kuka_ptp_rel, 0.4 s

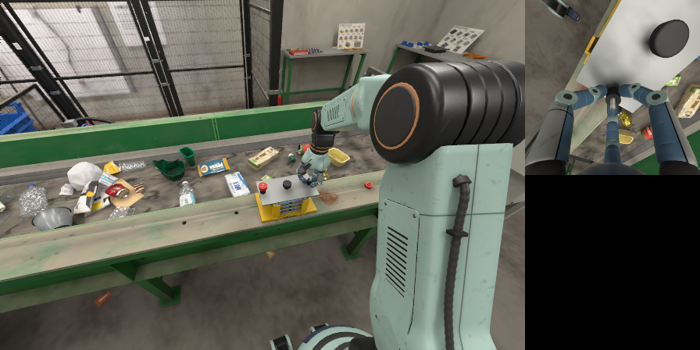R joints 11 23 97 2 54 -18, 487 -94 112, 0 1 -100, 99 10 0, 20, tips 0 -18 146, 16 9 146, -15 9 146. Torso joints 286. Base. Camera 51 192 639, 69 -16 -71, -22 -97 0

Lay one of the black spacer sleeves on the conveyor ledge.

PTP_REL {A1 -0.01, A2 -0.05, A3 -0.02, A4 -0.01, A5 0.06, A6 0.01}
GRIP(0.0)
SET_thumb({thumb_x 0.0, thumb_y 14.7, thumb_z -5.6})
SET_index({index_x -16.5, index_y -9.2, index_z -9.4})
SET_middle({middle_x 16.5, middle_y -9.8, middle_z -9.2})
